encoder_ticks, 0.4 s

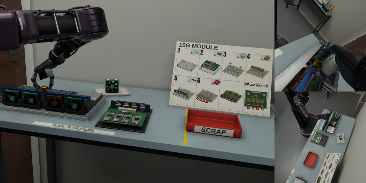R joints 96 43 -115 90 131 -50 -71, 481 -107 96, 1 -1 -100, -13 99 -1, 35, tips 14 15 104, 20 63 105, 5 63 105, -9 35 48, -19 34 44. Torso joints 705. Base. Camera -511 -631 447, 94 15 -31, 17 -98 5
3137,2535,737,3078,3538,1475,1240,35,14,15,104,20,63,105,5,63,105,-9,35,48,-19,34,44,705,0,0,2048

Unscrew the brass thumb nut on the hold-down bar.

3356,2501,413,3281,3307,1898,1885,39,13,13,104,20,65,105,5,64,105,-9,34,52,-18,33,49,705,0,0,2048
